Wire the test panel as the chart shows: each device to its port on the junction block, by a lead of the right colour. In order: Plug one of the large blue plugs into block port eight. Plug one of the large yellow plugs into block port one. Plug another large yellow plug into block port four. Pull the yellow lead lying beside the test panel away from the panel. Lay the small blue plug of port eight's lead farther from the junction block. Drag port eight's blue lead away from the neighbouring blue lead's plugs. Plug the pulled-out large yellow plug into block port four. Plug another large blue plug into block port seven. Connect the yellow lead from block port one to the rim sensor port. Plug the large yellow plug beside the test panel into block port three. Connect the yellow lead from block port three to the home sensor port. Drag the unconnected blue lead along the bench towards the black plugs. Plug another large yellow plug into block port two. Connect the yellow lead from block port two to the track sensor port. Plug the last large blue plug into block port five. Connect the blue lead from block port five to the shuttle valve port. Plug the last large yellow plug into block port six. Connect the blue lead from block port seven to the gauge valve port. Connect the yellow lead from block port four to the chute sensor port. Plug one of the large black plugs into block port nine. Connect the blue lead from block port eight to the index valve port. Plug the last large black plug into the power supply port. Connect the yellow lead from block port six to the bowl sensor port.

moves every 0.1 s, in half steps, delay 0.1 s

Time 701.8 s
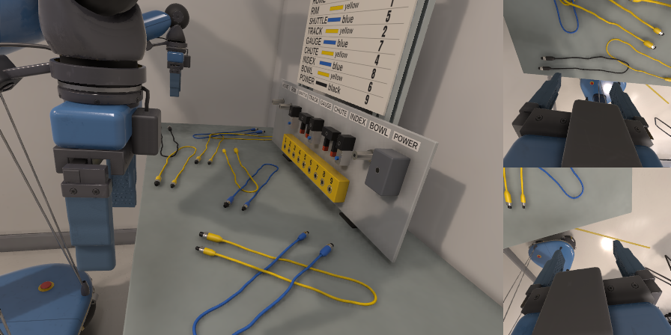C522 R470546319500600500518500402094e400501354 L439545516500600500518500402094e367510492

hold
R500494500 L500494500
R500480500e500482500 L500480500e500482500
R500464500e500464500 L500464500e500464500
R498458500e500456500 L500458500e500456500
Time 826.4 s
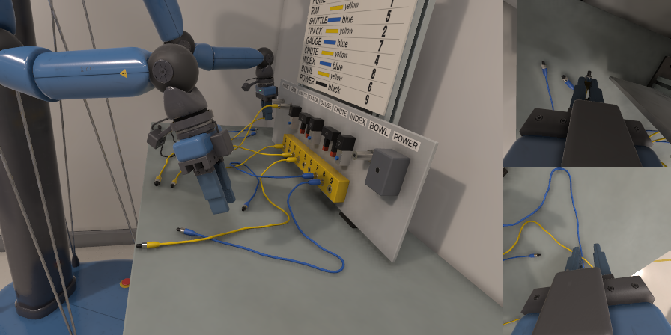C522 R496564368541590490477500403026e393515388 L522566556520598505536497407011e441508513

L467442419500508502500
L465442420500508502500
L465442422500506502500
L468444423501506504500
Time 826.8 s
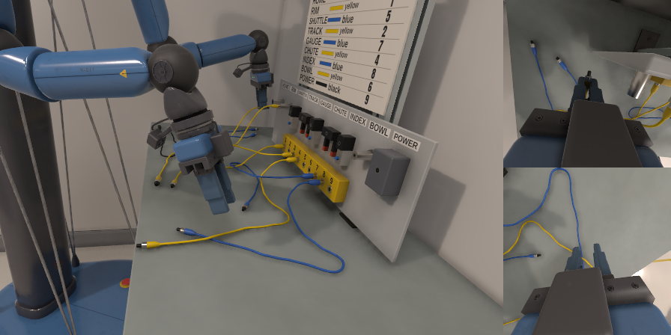C522 R496564368541591490477500403026e393515388 L514553539520598505530499405011e431513504

L480454433501506504500
L494468448
L512486471499502502500
L522500491
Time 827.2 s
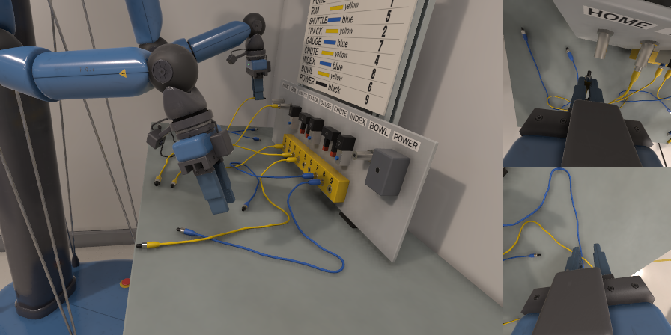C522 R496564368541590490477500403026e393515388 L510542524518598505527500404011e429514500

L519504502
L509502504
L502500501
hold
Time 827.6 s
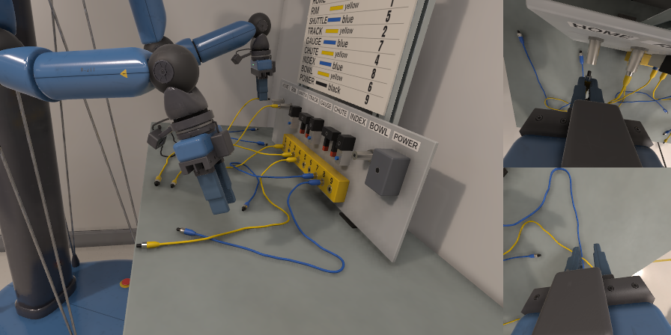C522 R496564368541591490477500403026e393515388 L514543524518598505527500404011e431513501

hold
hold
hold
L502502501
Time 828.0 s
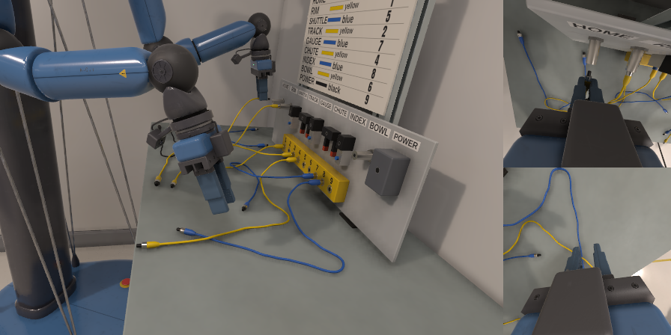C522 R496564368541590490477500403026e393515388 L514543523518598505527500404011e431513501

L504502501
L509504502
L511506502
L511506502500500502500
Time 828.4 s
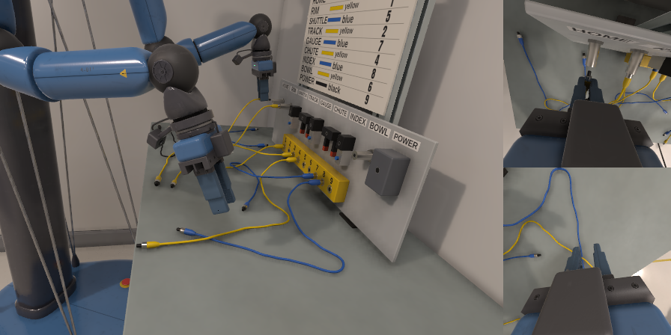C522 R496564368541590490477500403026e393515388 L515544524518598505527500404011e432513501

L513504503
L511502504
L509498502
hold
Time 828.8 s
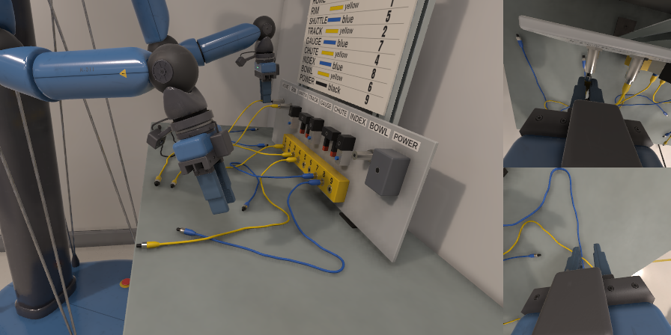C522 R496564368541590490477500403026e393515388 L517545524516599505527500404011e434512502

hold
hold
L509498502
L513500505
L520500506
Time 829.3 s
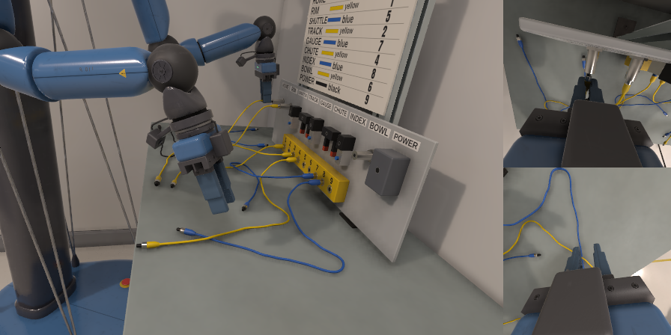C522 R496564368542590490477500403026e393515388 L517545524516599505527500404011e435512502

L524500507501500496500
L520500506
L509500502
L502500500
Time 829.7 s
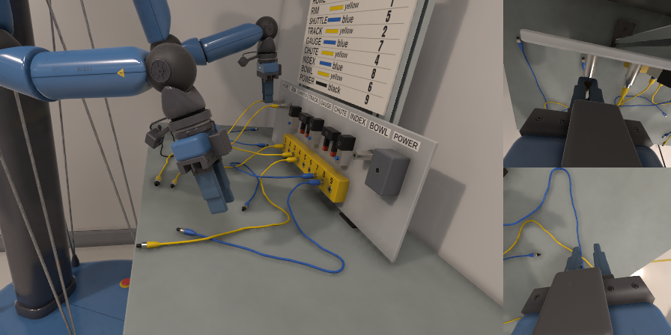C522 R495564368542590490477500403026e393515388 L519545525516599505527500404011e436511502

L498500499
L496498499
hold
hold
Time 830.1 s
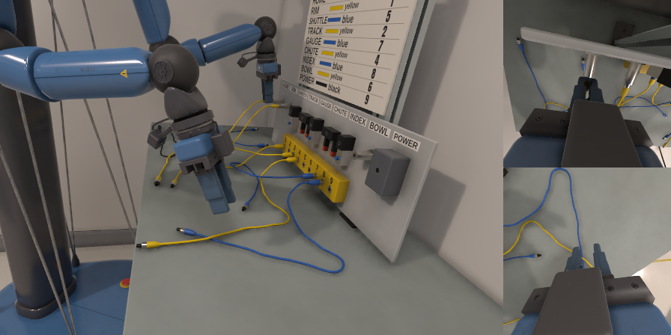C522 R496564368541591490477500403026e393515388 L519545525518598505527500404011e434512502

L498498499500500500513
hold
hold
hold
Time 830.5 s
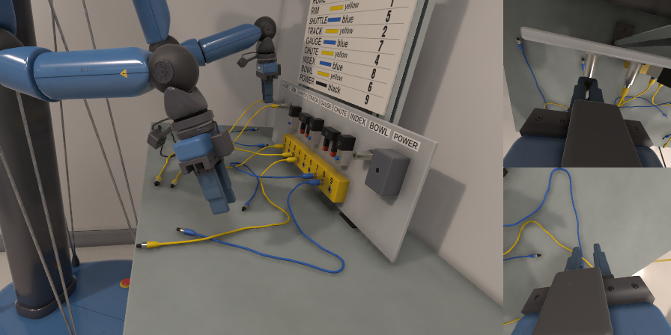C522 R496564368541591490477500403026e393515388 L519545525518598505527500404011e434512502

hold
hold
hold
L498496500
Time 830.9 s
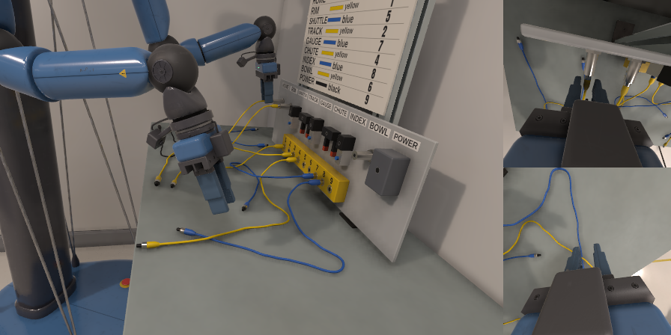C522 R496564368541590490477500403026e393515388 L518545525518598505527500404024e434512502

L496490501
L486476501500502500500
L472464502500504498495
L449468512503510495500
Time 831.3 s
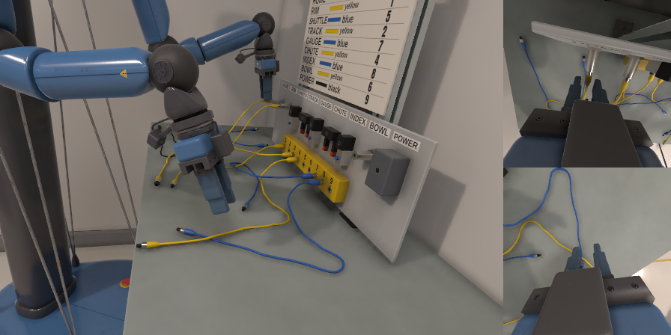C522 R496564368541591490477500403026e393515388 L516541525518598505526500403024e434512502

L427478523505516495494
L409488525505522495500
L400498521503524497500
L396508514502524501500
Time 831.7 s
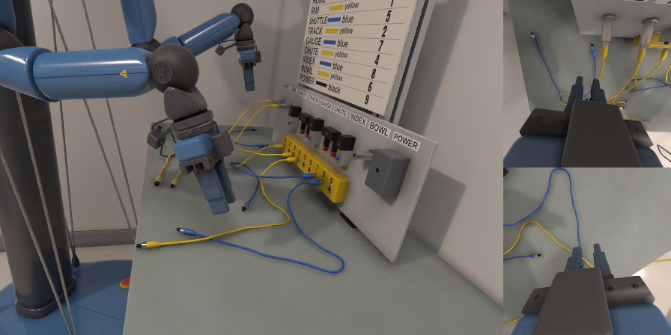C522 R496564368541590490477500403026e393515388 L496537529523597505510502401018e417515498

L401516507503526505500
L421534498501526512500
L445554494500524518500
L468572493499522523500
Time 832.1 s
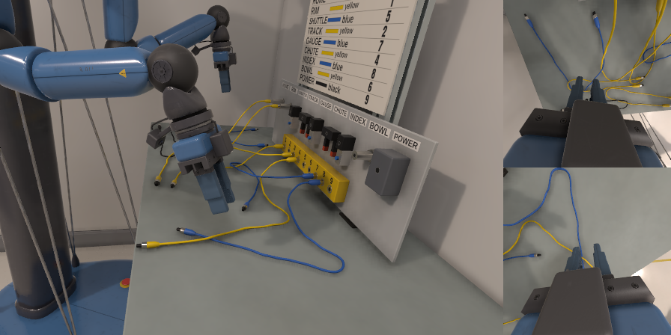C522 R496564368541590490477500403026e393515388 L480542529518598502493503400018e406516493

L484582491497520523500
L489586488500518516500
L488586484500516510500
L486580483502514508500
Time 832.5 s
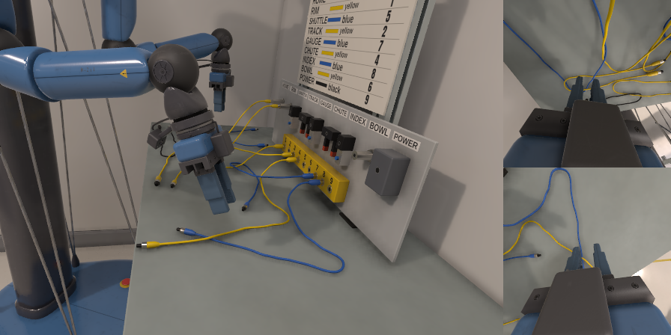C522 R496564368541591490477500403026e393515388 L476561527504600499478500402018e404516492

L486568485503514505500
L491544488500510502500
L496522493500504500500
L500508498
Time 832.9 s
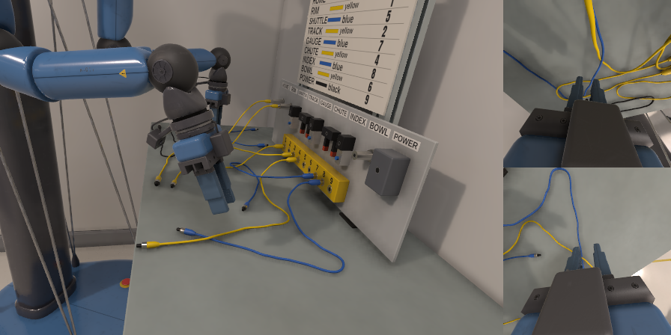C522 R496564368541590490477500403026e393515388 L474573524500600500470500405018e401515491

hold
hold
L497506497500504500500
L494514493500510500500
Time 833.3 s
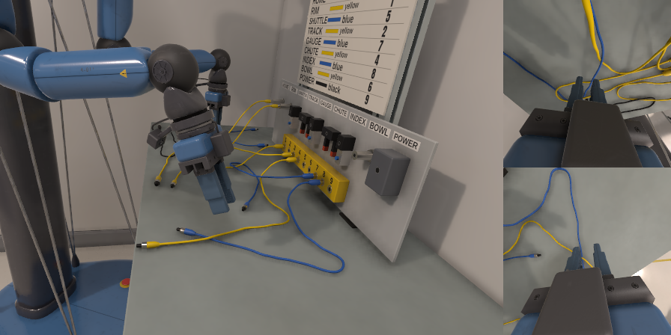C522 R496564368541590490477500403026e393515388 L474575524500600500469500405018e400515491

L491526488500514500500
L490534484500518500500
L493536487
L497532495500504500500
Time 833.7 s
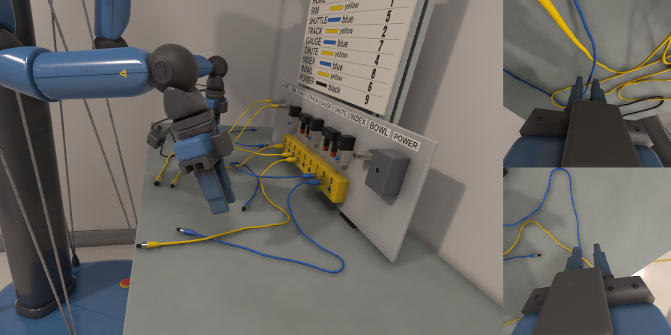C522 R496564368541590490477500403026e393515388 L472581521500600500459500409018e399515490

L500522500
L500510500
L500504500
hold
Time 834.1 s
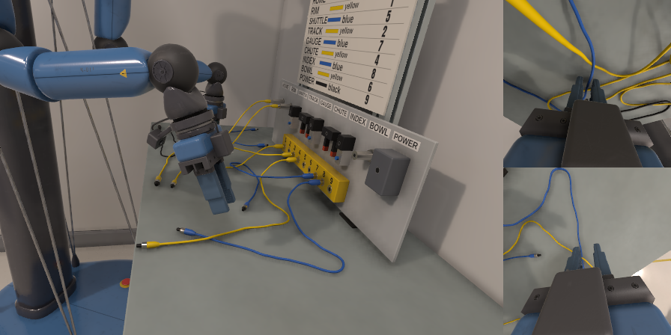C522 R496564368541590490477500403026e393515388 L472585521500600500458500409018e398515490

hold
L500498500500500500482
hold
L500500500
hold
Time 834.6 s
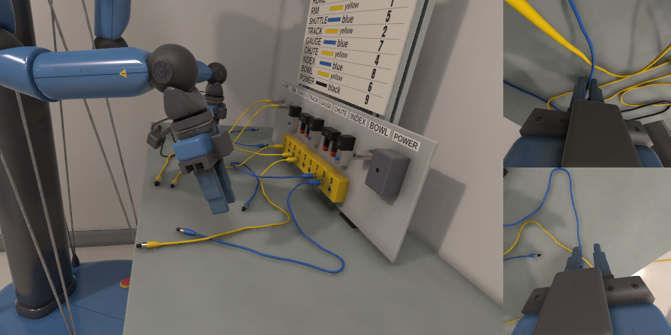C522 R496564368541590490477500403026e393515388 L472585521500600500458500409005e399515491

hold
hold
hold
L499496502
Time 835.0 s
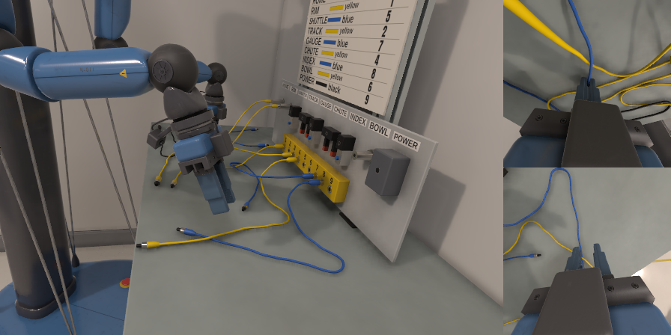C522 R496564368541590490477500403026e393515388 L472585521500600500458500409003e399515491

L499490504500502498500
L501478512
L500464518497502497500
L502456524497502497500
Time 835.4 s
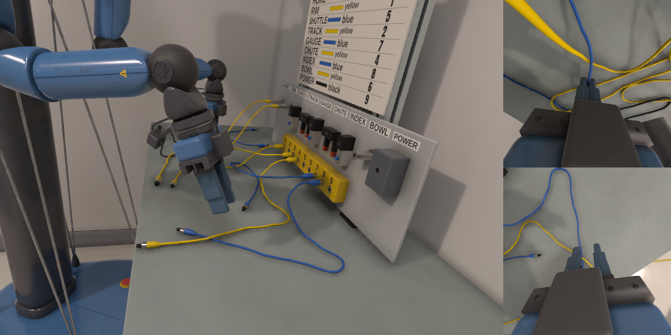C522 R496564368541590490477500403026e393515388 L472581523501600500457500410003e398515490

L500454527499504496500
L500454529499502494500
L498456533496500493500
L497458540496498491500
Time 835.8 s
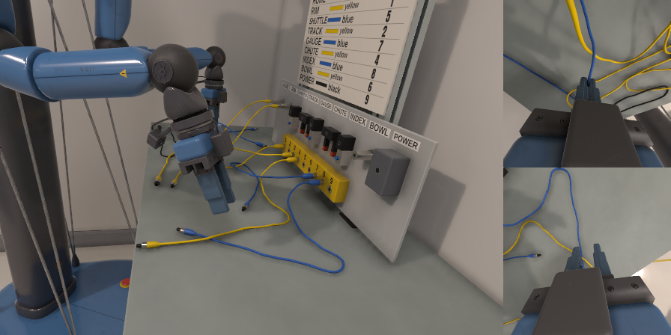C522 R496564368541590490477500403026e393515388 L472570530506600497456500410003e400515489

L494462546493496489500
L493464551493496489500
L495464550495496487500
L495466550495494487500
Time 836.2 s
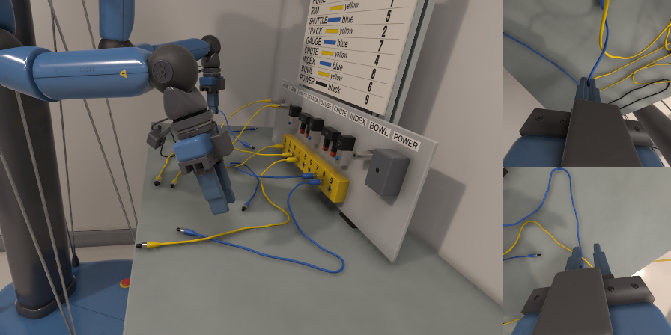C522 R496564368541590490477500403026e393515388 L470562540516598493459500409003e404516490

L493466551495492487500
L490468554495486487500
L488472554495480489500
L486474555495478489500
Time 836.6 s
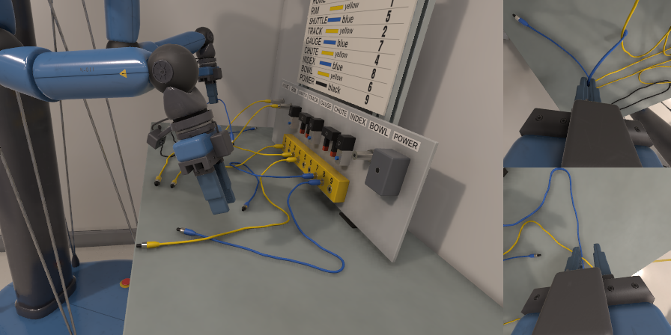C522 R496564368541590490477500403026e393515388 L468556551525596491466500406003e407516492

L486474557497476488500
L486478555498476490500
L488480546498480490500
L491486531499486494500
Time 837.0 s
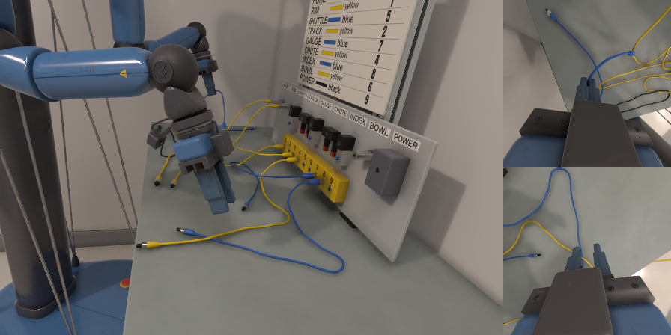C522 R496564368541590490477500403026e393515388 L465551562535594494483499401003e410516496

L496492517501492498500
hold
hold
hold
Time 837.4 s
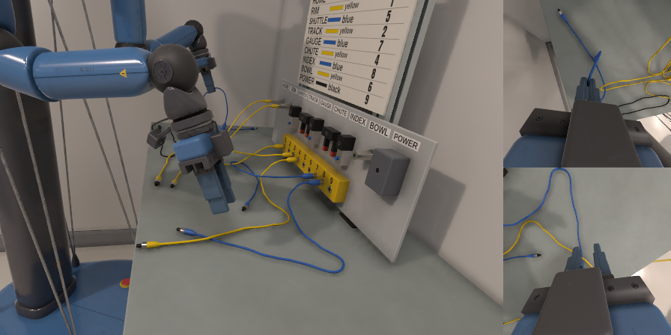C522 R496564368541590490477500403026e393515388 L464549566537593496488500401003e411516498

hold
hold
L504498499500498500500
L509494496500494500500
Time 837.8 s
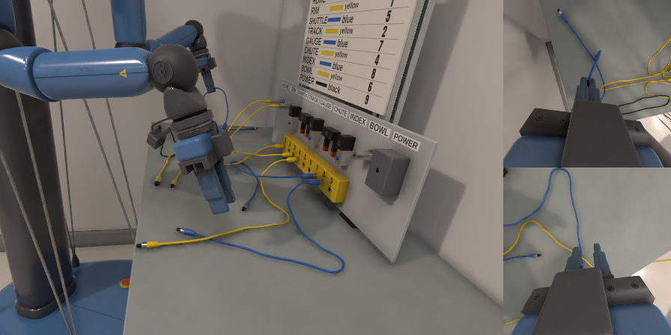C522 R496564368541590490477500403026e393515388 L465549566537593496488500401003e411516498

L524490488500484502500
L537484481499476506500
L544482477500470508500
L542484476500470508500
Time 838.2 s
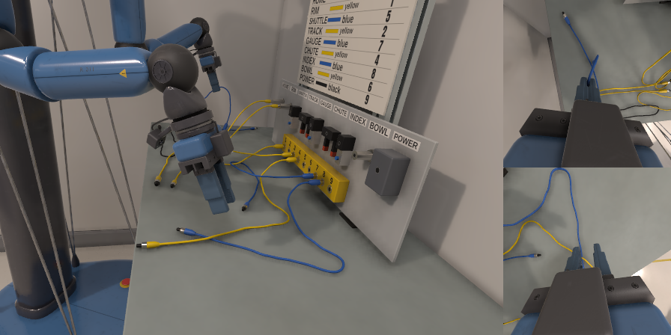C522 R496564368541590490477500403026e393515388 L471547563534594501502500400003e411516497

L518500473498474509500
L489518472498480511500
L465532471497486513500
L450540471495490515500
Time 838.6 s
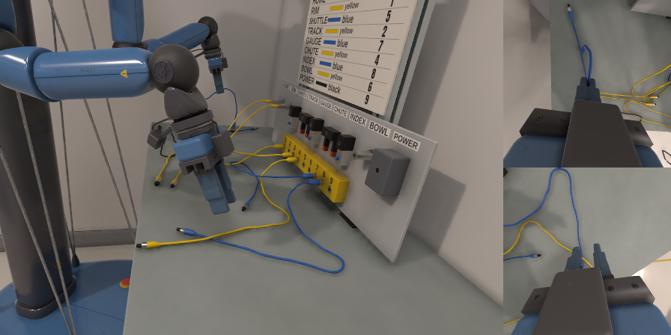C522 R496564368541591490477500403026e393515388 L471549556524597505522500402003e408516494

L450548471496492517500
L455556474496492519500
L464564478494492520500
L471566480494494520500
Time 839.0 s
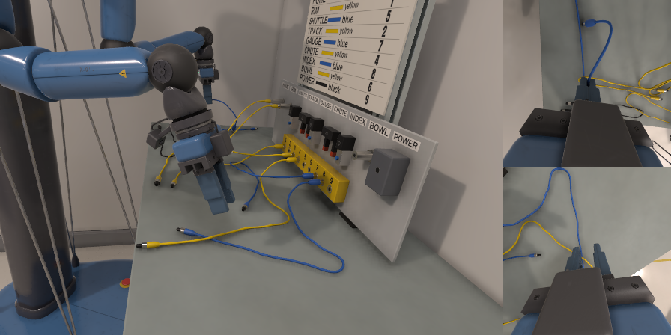C522 R496564368541590490477500403026e393515388 L462562550511599503528500404003e404515489

L473566480495496522500
L475564481495496522500
L482558484494494518500
L489552486495494513500
